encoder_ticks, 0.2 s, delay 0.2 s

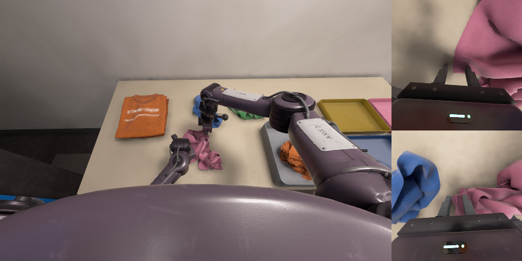R joints 69 9 -101 56 -67 -10 47, 525 -58 42, 0 -1 -100, -100 0 0, 28. L joints -8 5 -38 98 36 -89 26, 346 59 14, 0 0 -100, 41 -91 0, 42. Torso joints 844. Base. Head 0 60. Camera 122 0 743, 50 0 -87, 0 -100 0
2837,2153,898,2685,1287,1938,2583,28,1960,2104,1616,3164,2459,1039,2347,42,844,0,0,2048,2049,2730

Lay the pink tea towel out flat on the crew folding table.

2834,2149,896,2676,1292,1939,2578,28,1960,2100,1621,3154,2456,1045,2344,42,844,0,0,2048,2050,2728
